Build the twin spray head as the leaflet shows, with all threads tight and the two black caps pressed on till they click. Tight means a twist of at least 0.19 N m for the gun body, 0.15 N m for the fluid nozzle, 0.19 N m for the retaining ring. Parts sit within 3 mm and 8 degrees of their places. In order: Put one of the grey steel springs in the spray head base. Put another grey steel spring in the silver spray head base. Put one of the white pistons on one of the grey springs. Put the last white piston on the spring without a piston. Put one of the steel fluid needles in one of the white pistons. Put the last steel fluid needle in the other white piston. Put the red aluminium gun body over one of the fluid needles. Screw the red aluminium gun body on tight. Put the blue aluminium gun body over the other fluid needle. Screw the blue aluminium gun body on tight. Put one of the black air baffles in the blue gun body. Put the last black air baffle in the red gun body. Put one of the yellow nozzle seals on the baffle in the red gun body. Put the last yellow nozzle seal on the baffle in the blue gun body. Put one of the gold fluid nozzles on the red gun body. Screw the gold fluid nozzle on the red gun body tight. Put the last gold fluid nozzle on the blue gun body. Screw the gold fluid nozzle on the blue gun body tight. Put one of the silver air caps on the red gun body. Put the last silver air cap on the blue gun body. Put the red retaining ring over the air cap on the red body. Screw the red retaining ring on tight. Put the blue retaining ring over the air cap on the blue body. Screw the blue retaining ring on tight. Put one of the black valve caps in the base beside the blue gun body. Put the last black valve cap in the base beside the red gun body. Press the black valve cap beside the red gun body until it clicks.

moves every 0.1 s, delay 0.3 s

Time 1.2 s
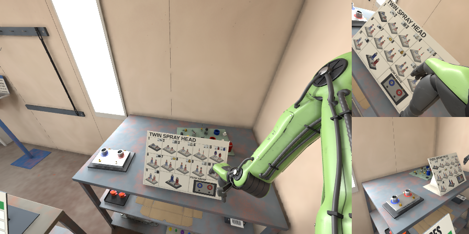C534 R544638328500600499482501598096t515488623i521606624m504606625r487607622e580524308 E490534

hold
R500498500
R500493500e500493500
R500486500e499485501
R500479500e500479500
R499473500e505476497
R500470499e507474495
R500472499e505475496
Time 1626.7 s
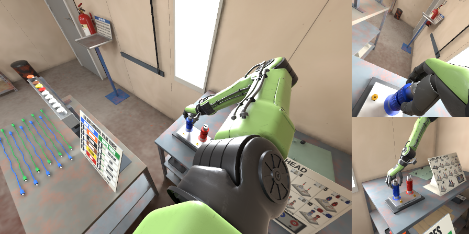C550 R523667382501600500441501581038t515519624i524572625m506573625r490543556e573560336 E448550

R501499500499517499500t502509499i499496500m500495499
R500499500499517500500t501506500i499497500
R500499500500516502500t500506499i499496499
R501500500500516504500m500496499
R502500500500516507500
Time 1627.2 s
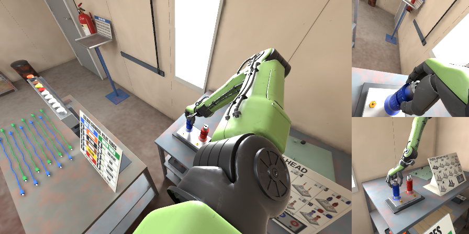C550 R523666382500600499464501593039t516520624i524573625m506574626r490543556e567556340 E448550

R502499500500512506500
R501499499500506504500
Rt500504500i499498500m500498500
Rt501500500i500499500m499500500
Rt500498500i500501500m500501500
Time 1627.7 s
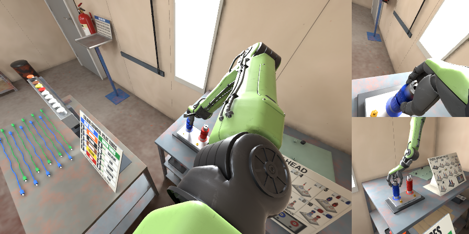C550 R524666382491600499491500600039t515519624i524573625m507574626r490543556e561553343 E448550

Rt500497500i500503500m500503500
Rt500496500i500504500m500504500
Rt500493500i500508500m500508500r500499502
Rt500493500i500509500m500508499r500499505
Rr500499506
Rr500499506
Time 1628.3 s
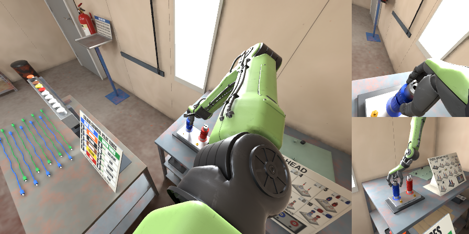C550 R523666382490600499491500600046t516515624i524576625m507577626r490543556e561553343 E448550

R500500500r500499505
R500500500500497498500r500499504
R499501500500491494500
R498501500500486492500
R498500500500484494500
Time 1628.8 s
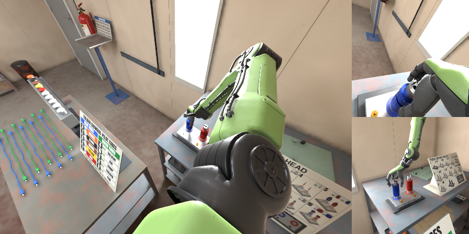C550 R524666382491600499491500600061t516509624i524585625m507585625r490541564e561553343 E448550

R500499500500484497500
R501499499501484500500
R501501499501484501500
R500502499501484499500
R499502500501484498500
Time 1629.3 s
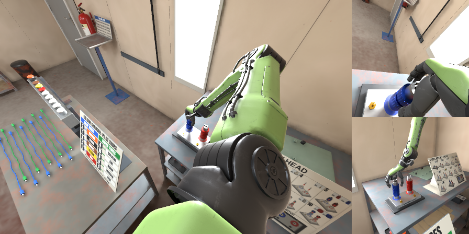C550 R524666382500600498467502594061t516508624i524585625m507585625r490540566e564554342 E448550

R497501500501484499500
R499501500499484500500
R501500500498484502500
R501499500498484502500
R500499500500484501500
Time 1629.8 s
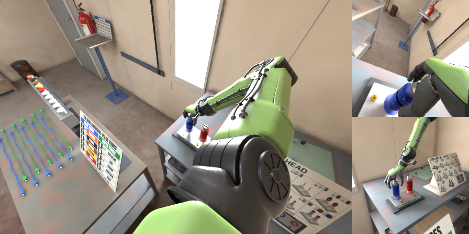C550 R523667382502600500441501581061t516508624i524585625m507585625r490540566e573560336 E448550

R500498500502484500500
R499498499504485499500
R499498499504485498500
R500499498505484498500
R500499499506484498500
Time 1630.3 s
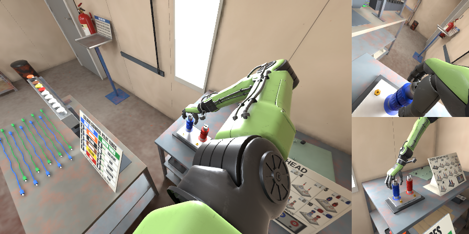C550 R523667382501600500420500560061t516508624i524585625m507585625r490540566e574561335 E448550

R500499498506485498500
R500499498504488498500
R500499499502493499500
hold
hold
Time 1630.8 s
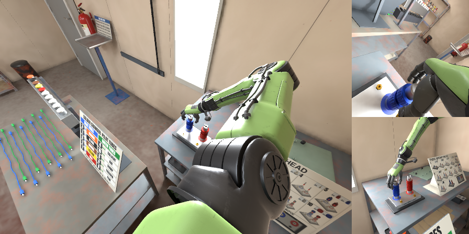C550 R523666382503599510407499536061t516508624i524585625m507585625r490540566e575562335 E448550

hold
Rt499506500i500495500m500495500
hold
Ri500495500m500495500
Rt500504500i500495500m500495500
Rt500504500i500495500m500495500
Rt500504500i500495500m500495500
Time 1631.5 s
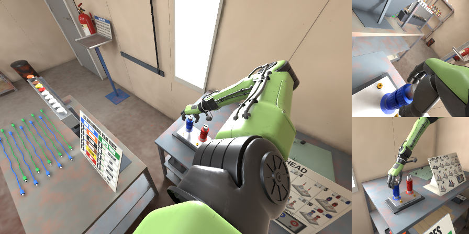C550 R523666382503599512405499533053t515513624i524581625m507581625r490540566e574562335 E448550

Rt500504500i500495500m500495500
Rt500504500i500495500m500495500
Rt500499500i500499500m500499500
Rt501504499i499498499m500498499
Rt501509499i499496499m500497499r500500497
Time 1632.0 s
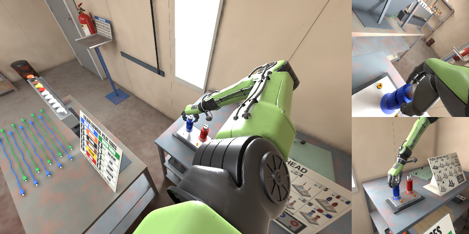C550 R523666382503599512405499533041t515518624i524574626m507574625r490540566e574562335 E448550

Rt501512498i499495499m500495498
Rr500500497
Rt500511498i499493499m500494498r500500497
R499500500499504500500
R499501500497510501500r500500497
R500501501495514502500i500494499m499494499r500501497
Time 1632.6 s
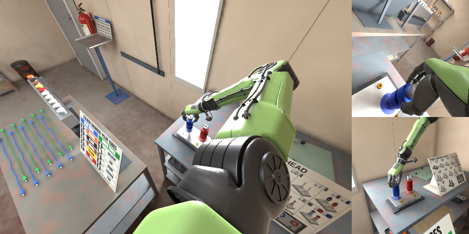C550 R523666382503599512405499533039t515519624i524573625m507574625r490540563e574562335 E448550

R500501501494516503500t502510499i500496500
R500502501494516503500t502511498i499495499r500501498
R501502501495516502500r500501498
R501502501496516501500t503512498
R501503501497516501500r500501499
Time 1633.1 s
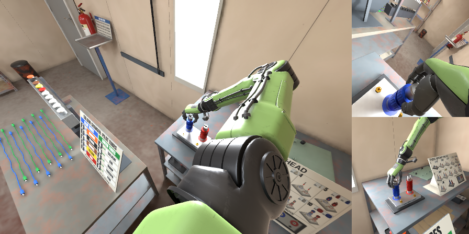C550 R523666382501600504414499551038t514519624i524572625m506573625r490541558e574561335 E448550

R500503500499516500500
R500503499501516498500
R500502499502516498500
R501501499501516499500
R501500499500516500500
